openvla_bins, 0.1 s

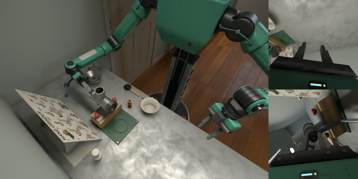R -258 10 897, 66 70 -26, 7 29 95, 27. L 300 174 641, -44 69 58, 32 72 -62, 46. Base. Camera 864, 2 -63 -77

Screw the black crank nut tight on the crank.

129 128 128 154 156 117 0 128 128 128 128 128 128 107 128 128 128
